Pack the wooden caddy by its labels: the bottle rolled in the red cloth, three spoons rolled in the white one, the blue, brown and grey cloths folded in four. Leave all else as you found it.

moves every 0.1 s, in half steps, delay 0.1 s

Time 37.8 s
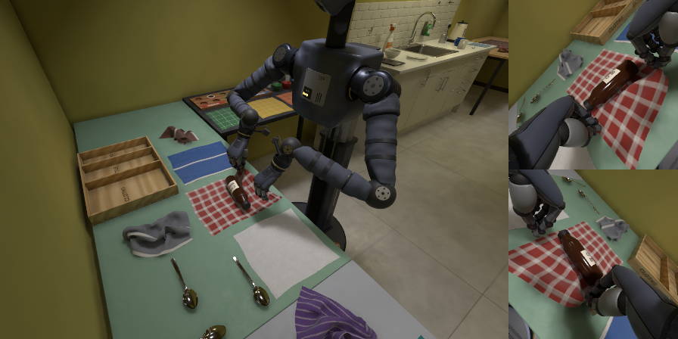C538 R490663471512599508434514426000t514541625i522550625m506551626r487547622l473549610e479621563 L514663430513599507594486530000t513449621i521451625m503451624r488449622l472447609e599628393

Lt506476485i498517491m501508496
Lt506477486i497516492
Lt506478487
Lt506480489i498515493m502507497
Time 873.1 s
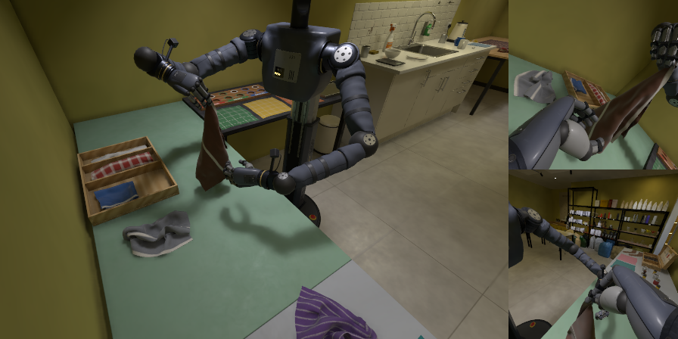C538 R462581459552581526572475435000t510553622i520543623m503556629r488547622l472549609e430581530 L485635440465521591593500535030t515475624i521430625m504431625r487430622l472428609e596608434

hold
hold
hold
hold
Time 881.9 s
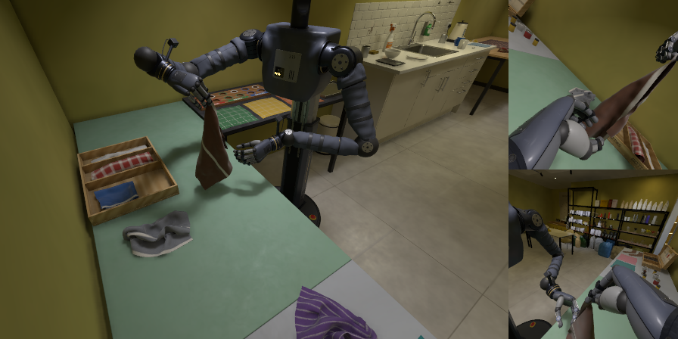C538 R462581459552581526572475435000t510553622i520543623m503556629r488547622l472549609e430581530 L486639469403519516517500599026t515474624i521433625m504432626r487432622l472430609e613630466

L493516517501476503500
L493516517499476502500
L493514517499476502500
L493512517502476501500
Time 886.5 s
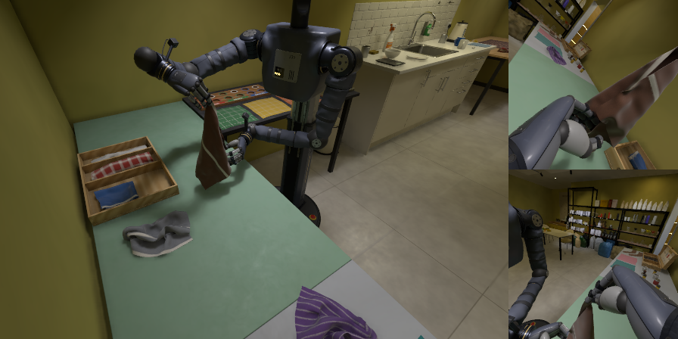C538 R462581459552581526572475435000t510553622i520543623m503556629r488547622l472549609e430581530 L468646471412514455455500589020t515471624i521436625m504435626r487435622l472433609e573640493

hold
L500498500
hold
hold
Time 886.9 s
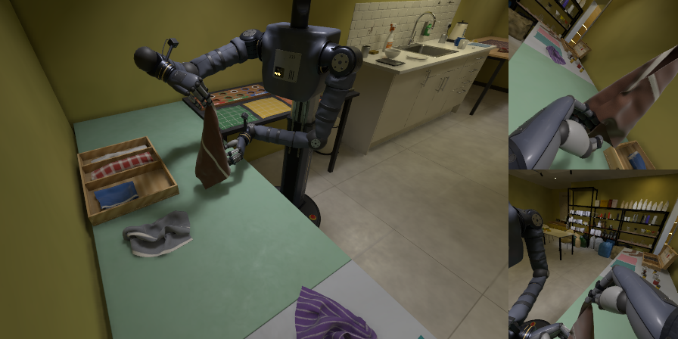C538 R462581459552581526572475435000t510553622i520543623m503556629r488547622l472549609e430581530 L467646471412514455455500589020t515471624i521436625m504435626r487435622l472433609e573639493

hold
hold
L499500497t500495500i500505500m500506500r500506500l500505500e496500491
L497500494e493498483
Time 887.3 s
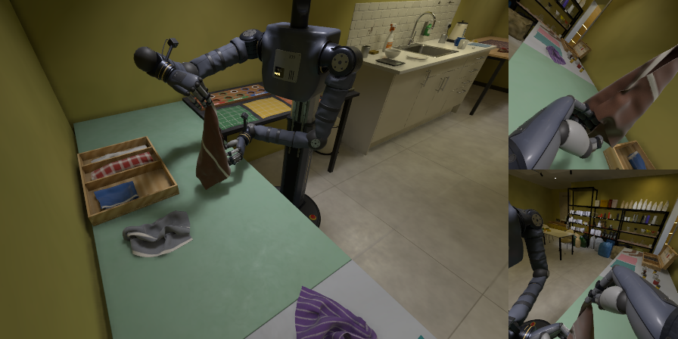C538 R462581459552581526572475435000t510553622i520543623m503556629r488547622l472549609e430581530 L467646471412514455455500589018t515470624i521437626m504437626r487436622l472434609e573639492

L496500491t500495500i500506500m500506500r500506500l500505500e492496480
L495498493t500495500i500506500m500506500r500506500l500506500e491496482
Lt500496500i500506500m500506500r500506500e495498488
L501500498t500495500i500506500m500506499r500506500l501506500
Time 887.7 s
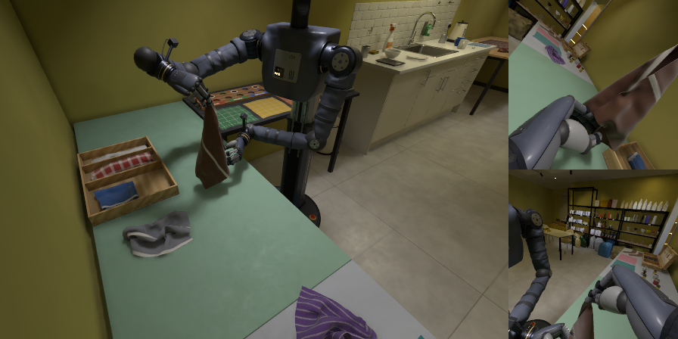C538 R462581459552581526572475435000t510553622i520543623m503556629r488547622l472549609e430581530 L466646469412514455455500589004t515463624i521445626m504445626r487445622l472442609e571639489

Lt500495500i500506499m500506499r500506499l501506500
Lt500495500i500506499m500506500r500506499l500506500
Lt500494500i500506499m500505500l500506500
Lt500492499
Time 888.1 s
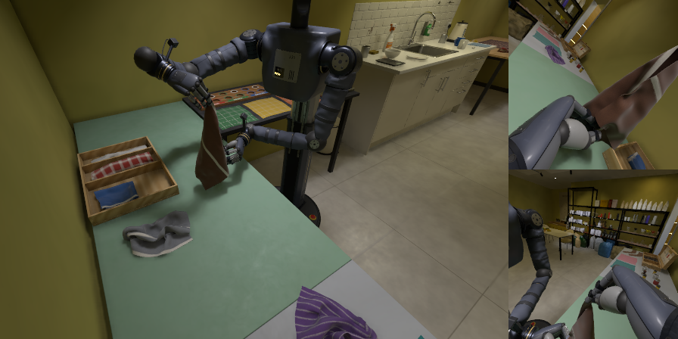C538 R462581459552581526572475435000t510553622i520543623m503556629r488547622l472549609e430581530 L466646469412514455455500589000t515462626i522449626m504451626r487452621l472449610e571639488

Lt501492498
Lt502482493i498510496m501506497
Lt503474488i498515494m501508495
Lt504471486i498517493m501509495
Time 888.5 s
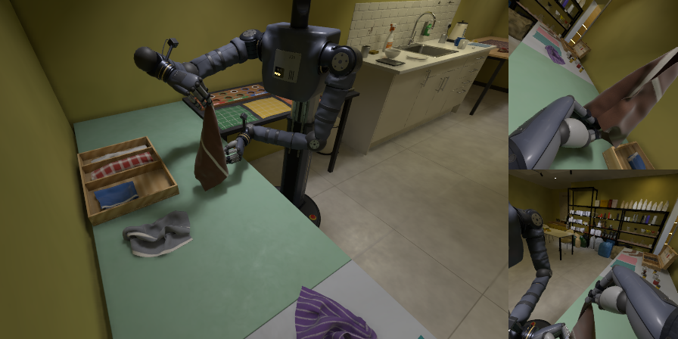C538 R462581459552581526572475435000t510553622i520543623m503556629r488547622l472549609e430581530 L466646469412514455455500589000t516459625i523450626m505452626r487453621l472451609e571639488

hold
hold
hold
hold
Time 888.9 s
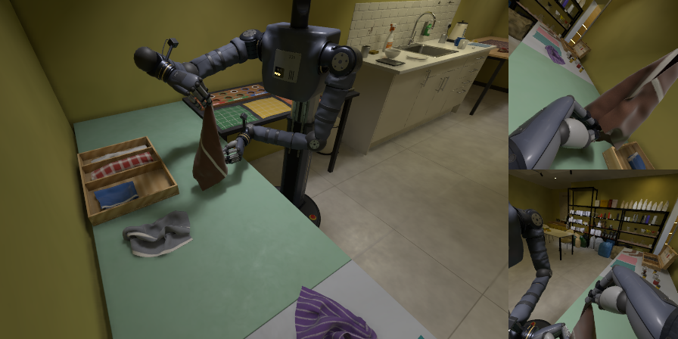C538 R462581459552581526572475435000t510553622i520543623m503556629r488547622l472549609e430581530 L466646469412514455455500589000t514459625i520449626m505453625r487453621l472451609e571639488

hold
hold
hold
hold
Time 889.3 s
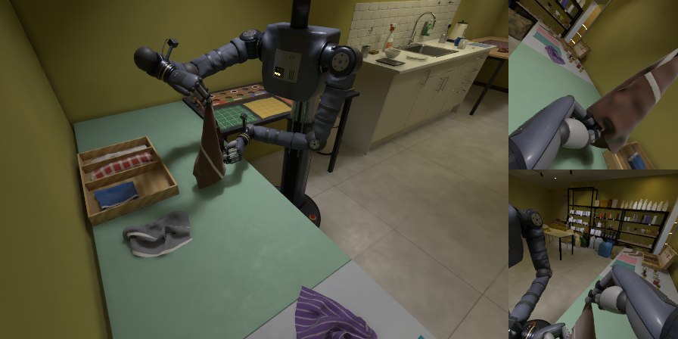C538 R462581459552581526572475435000t510553622i520543623m503556629r488547622l472549609e430581530 L466646469412514455455500589000t514459625i520449626m505453625r487453621l472451609e571639488

hold
hold
hold
hold
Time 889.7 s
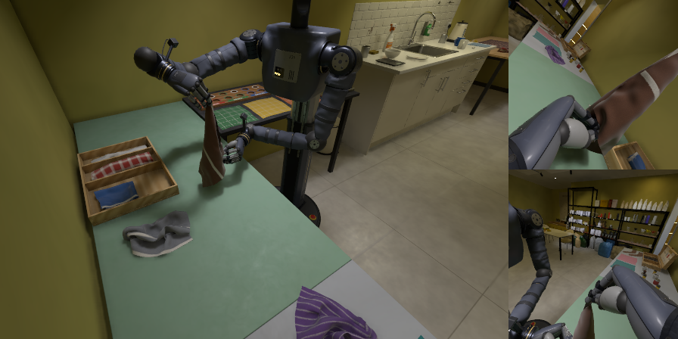C538 R462581459552581526572475435000t510553622i520543623m503556629r488547622l472549609e430581530 L466646469412514455455500589000t514459625i520449626m505453625r487453621l472451609e571639488

hold
hold
hold
hold
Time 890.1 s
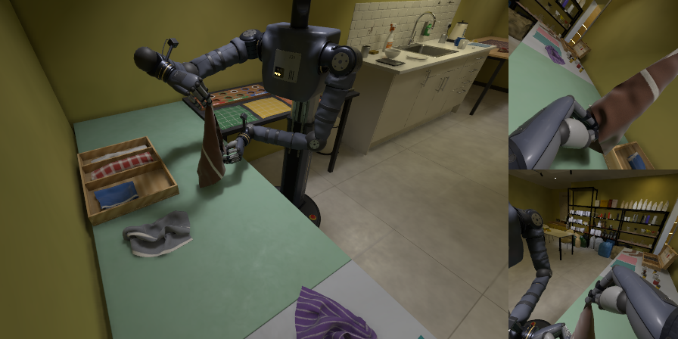C538 R462581459552581526572475435000t510553622i520543623m503556629r488547622l472549609e430581530 L466646469412514455455500589000t514459625i520449626m505453625r487453621l472451609e571639488

hold
hold
hold
hold
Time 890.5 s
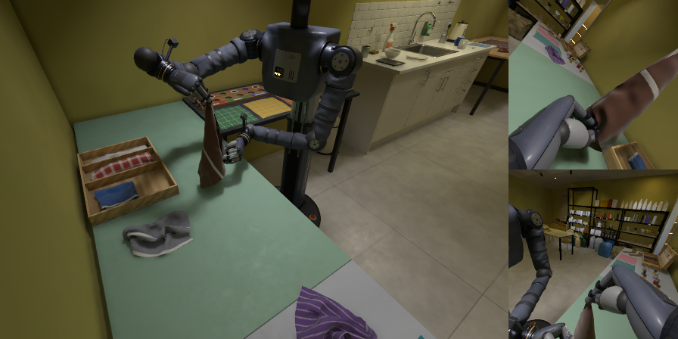C538 R462581459552581526572475435000t510553622i520543623m503556629r488547622l472549609e430581530 L466646469412514455455500589000t514459625i520449626m505453625r487453621l472451609e571639488

hold
hold
hold
hold
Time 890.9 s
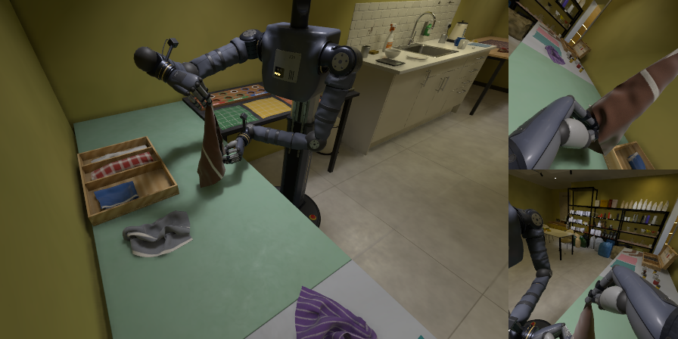C538 R462581459552581526572475435000t510553622i520543623m503556629r488547622l472549609e430581530 L466646469412514455455500589000t514459625i520449626m505453625r487453621l472451609e571639488

hold
hold
hold
hold
hold
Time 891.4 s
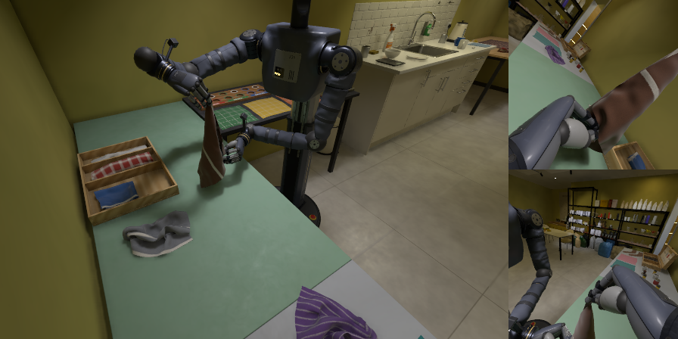C538 R462581459552581526572475435000t510553622i520543623m503556629r488547622l472549609e430581530 L466646469412514455455500589000t514459625i520449626m505453625r487453621l472451609e571639488

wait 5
R504500500 L506502501502504501500
R508502502499502502500 L513502500503510499500
R512506502 L523502499501516498500
R515506501498502504500 L530504498499520497500
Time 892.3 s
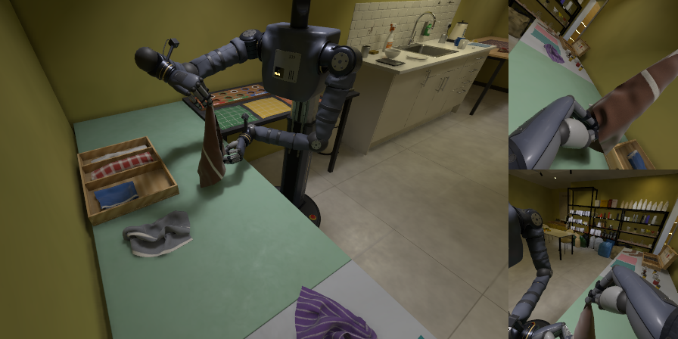C538 R463581460551582526572476435000t510553622i520543623m503556629r488547622l472549609e430582531 L468646470409515460460499592000t514459625i520449626m505453625r487453621l472451609e577639485

R515506501497504505500 L534504495502520496500
R514508503499504506500e494500512 L532504494502520496500
R514508503500504504500 L531504493501522498500
R512506502498504504500 L529504492502522496500
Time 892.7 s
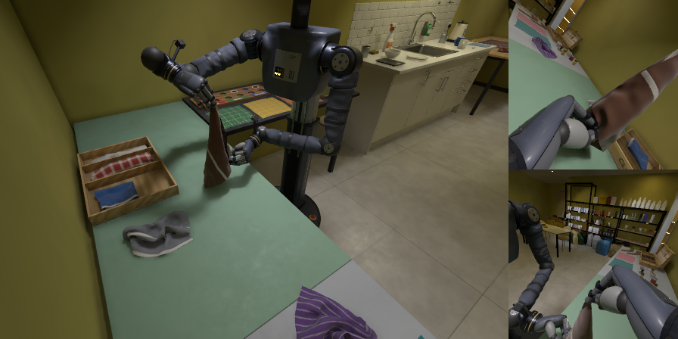C538 R466583460549584524571478433000t510553622i520543623m503556629r488547622l472549609e429583533 L475647469405518475474500597000t514459625i520449626m505453625r487453621l472451609e589638477

R513508500498504504500 L530502491500520496500
R515506501500502504500 L531502489500520496500
R514506503500502504500 L532502490501520494500e547476450
R512506502497504505500 L533500488499520493500
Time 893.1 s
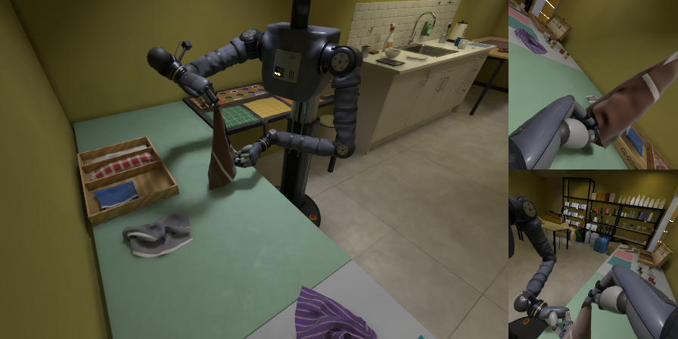C538 R469584460547586522570479432000t510553622i520543623m503556629r488547622l472549609e429584535 L482648468403521490490499599000t514459625i520449626m505453625r487453621l472451609e600634467

R512506502497504505500 L532500487499520493500
R512506502498502504500 L532502487501520494500
R512506502500502504500 L532502485501518494500
R512506502500504504500 L530500482498518495500
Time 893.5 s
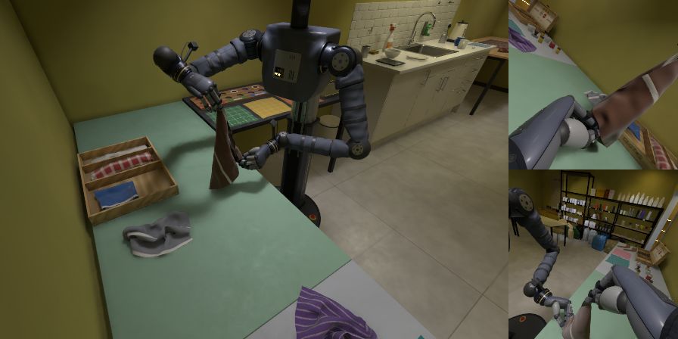C538 R472586460544588520569481430000t510553622i520543623m503556629r488547622l472549609e428585536 L490649465404527506506499600000t514459625i520449626m505453626r487453621l472451609e610627458

R512506502498504504500 L526500480498520495500
R512506502498502504500 L523498478499520493500
R512506502500502504500 L522498475499518493500
R512506502500504504500 L522498475497518492500
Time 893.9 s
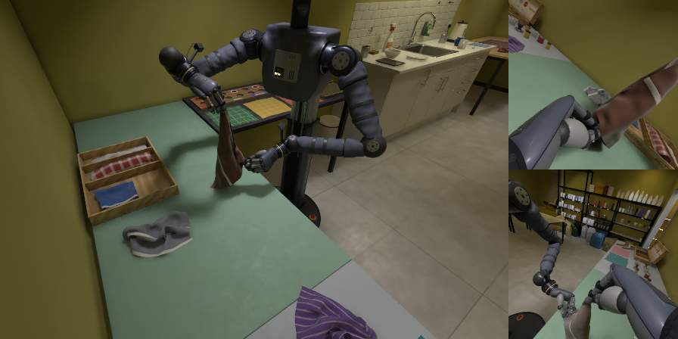C538 R475588461541589518568483429000t510553622i520543623m503556629r488547622l472549609e428586537 L495648461407532520521500598000t514459625i520449626m505453626r487453621l472451609e618618450

R512506502498504504500 L522498475497518492500
R512506502498502504500 L522498475497518492500
R512506502498502504500 L521498473497518492500
R511506501498502504500 L521498473497518492500
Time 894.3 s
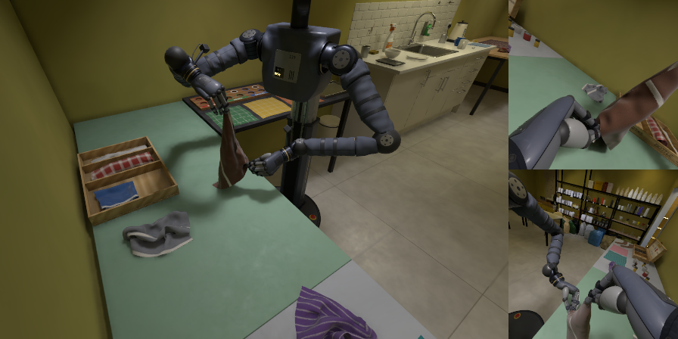C538 R478589461539591516567484427000t510553622i520543623m503556629r488547622l472549609e428586538 L500648456413538532534500594000t514459625i520449626m505453626r487453621l472451609e623608443

R511504501500502504500 L518498473498516495500
R511504501500502504500 L515498476498514495500
R508502502499502502500 L511500483498510495500
R504502502 L508500489499506497500
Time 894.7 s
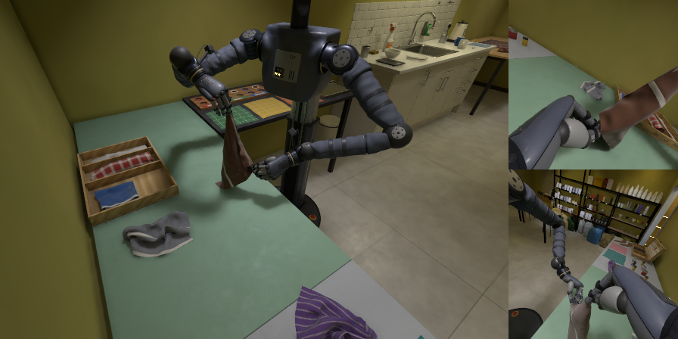C538 R480590461537592515566486426000t510553622i520543623m503556629r488547622l472549609e428587538 L504648451419543540544499590000t514459625i520449626m505453626r487453621l472451609e626601440

L503500495
L501498498498502499500
R500500500499500502500
L501500498500500500500
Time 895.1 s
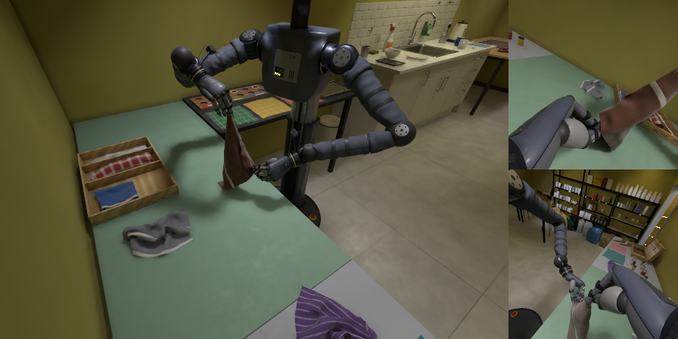C538 R480590461537592515566486426000t510553622i520543623m503556629r488547622l472549609e428587538 L505648450420543541545500589000t514459625i520449626m505453626r487453621l472451609e627600439

hold
hold
L499500502
hold
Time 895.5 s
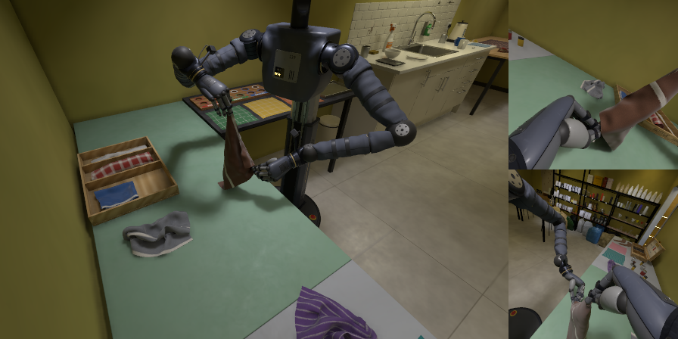C538 R480590461536592514566486426000t510553622i520543623m503556629r488547622l472549609e428587538 L505648450420543541545499589000t514459625i520449626m505453626r487453621l472451609e627600439

R502500501 L501500498
R504502500 L503498490498504499500
R508504502501502503500 L506498480496510495500
R511504501500504504500 L508496468495516493500
